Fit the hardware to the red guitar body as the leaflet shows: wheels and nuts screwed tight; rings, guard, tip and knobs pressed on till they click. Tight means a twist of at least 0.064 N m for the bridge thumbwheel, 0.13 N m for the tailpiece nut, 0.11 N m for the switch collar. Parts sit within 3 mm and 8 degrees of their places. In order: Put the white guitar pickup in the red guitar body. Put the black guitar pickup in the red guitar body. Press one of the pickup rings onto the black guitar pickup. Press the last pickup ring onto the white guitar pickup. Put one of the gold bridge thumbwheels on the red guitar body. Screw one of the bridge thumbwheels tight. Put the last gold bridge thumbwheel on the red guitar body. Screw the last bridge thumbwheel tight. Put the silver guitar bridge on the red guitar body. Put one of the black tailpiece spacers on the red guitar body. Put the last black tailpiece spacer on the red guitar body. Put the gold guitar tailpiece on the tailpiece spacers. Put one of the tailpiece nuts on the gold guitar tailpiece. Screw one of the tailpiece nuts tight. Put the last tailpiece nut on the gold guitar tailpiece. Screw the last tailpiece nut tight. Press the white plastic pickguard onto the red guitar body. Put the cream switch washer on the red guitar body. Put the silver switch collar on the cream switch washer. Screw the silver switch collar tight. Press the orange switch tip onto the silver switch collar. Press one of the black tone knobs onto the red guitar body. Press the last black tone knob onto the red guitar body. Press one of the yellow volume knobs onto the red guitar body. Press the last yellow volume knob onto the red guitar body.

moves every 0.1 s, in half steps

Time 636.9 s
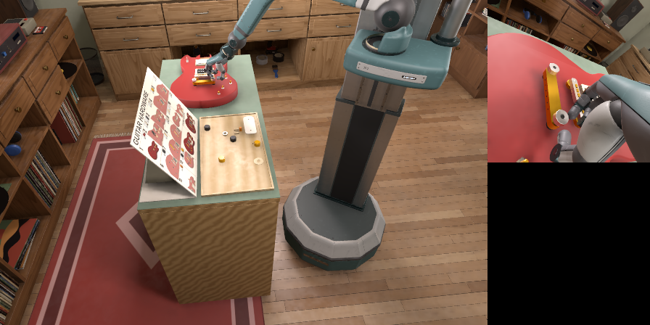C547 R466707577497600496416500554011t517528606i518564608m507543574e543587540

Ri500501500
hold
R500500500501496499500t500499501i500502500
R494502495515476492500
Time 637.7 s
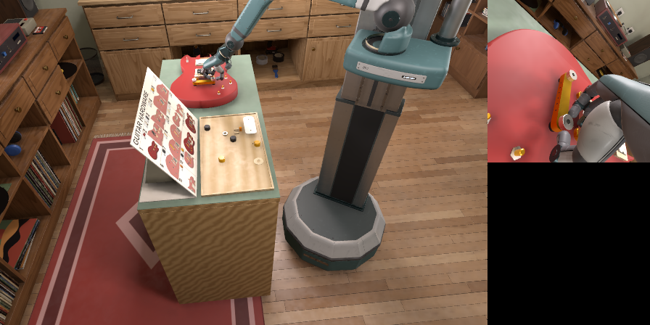C547 R465707576504598518403500524013t517527607i518567608m507543574e542587538

R499500499507490498500
hold
hold
hold
R497500497t500505500i500495500
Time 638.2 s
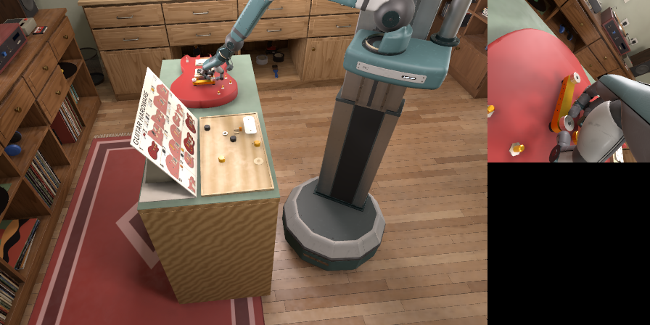C547 R464707576504598521402500519013t517527607i518567608m507543574e541587537

hold
R497500497i500495500
Rt500498500i500495500
R499498499i501495500
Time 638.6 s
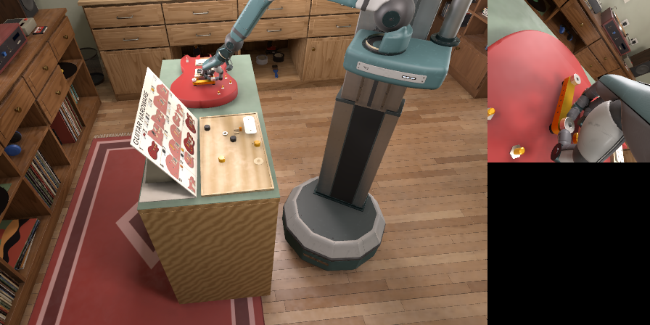C547 R464707576504598521402500519008t517529607i518561608m507543574e541587537

Ri500499500
Rt501506497i501496497m500500499
Rt502513495i502490494m500500497
R501500501493510502500t502517492i503486491
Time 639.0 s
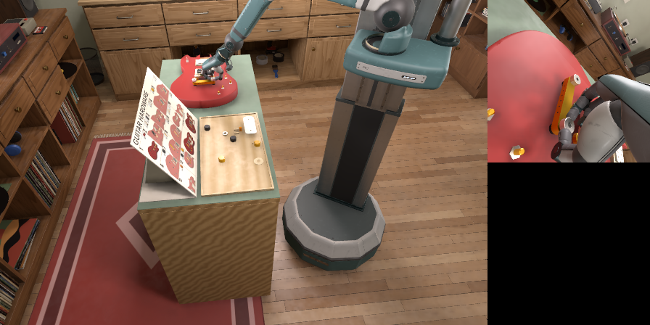C547 R464707575504598520402500520007t517530606i518560608m507543572e541587537

R501500501483520504500t502515493m500500497
R501500501479528505500i503486492m500500497
R500500500480528506500t501512494i502487493m500500497
R500502500482526508500t502514493i502486492m500500497
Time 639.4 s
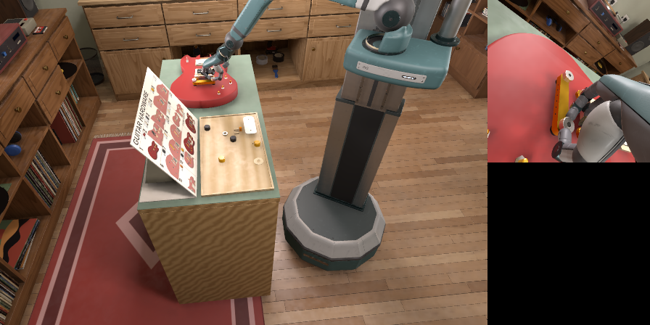C547 R464707575502600506407500538006t517531607i518560608m507544569e542587538

R500502500483524506500t502515492i502484491m500500497
R500502500489516503500t503516491i504484490m500500497
Rm500500497
Rm500500497
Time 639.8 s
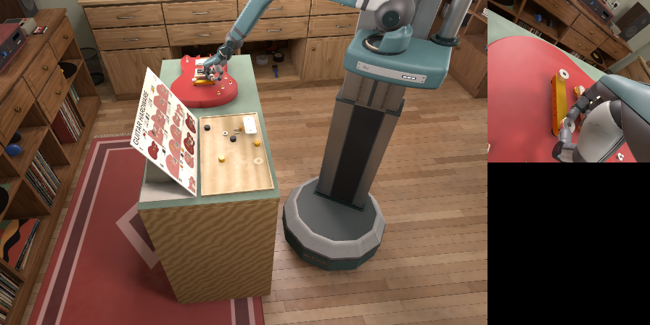C547 R464707575500600500411500546006t517531607i518560608m507544565e542587538

R500500500500500500500m500501498
R500500500499502501500
R500500500492514506500
R500502500483528509500
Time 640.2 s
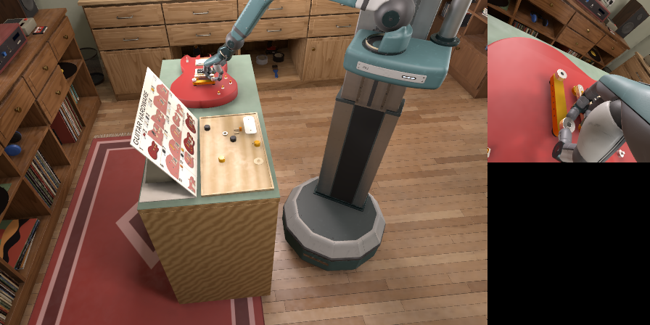C547 R464707575497600496415499552006t517531607i518560608m507544563e542587538

R501502501479534514500
R503502500481532515500
R501502499489520509500
R500500500494508503500
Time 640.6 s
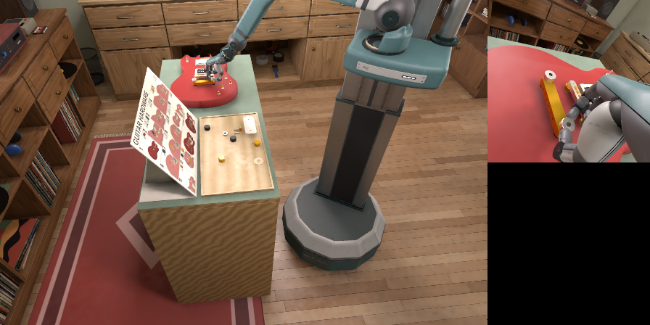C547 R464707575488598487425499566006t516531607i518561608m507545563e542587539

hold
hold
R501502499493512507500
R503502500485526513500
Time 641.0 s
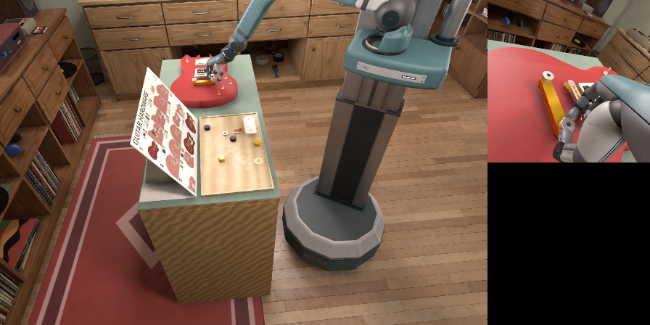C547 R464707575484597485429499571006t516531607i518561608m507545563e542587539

R503502500481532518500
R503502500482530519500
R500502500491518513500
R500500500
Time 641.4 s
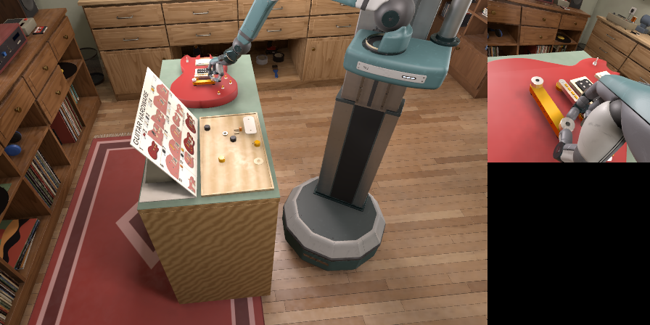C547 R464707575471593479442500581006t516531607i518561608m507545563e543587540

R500500500499502501500
hold
hold
R499500499t504512494i503487493
Rt501504498i501495498
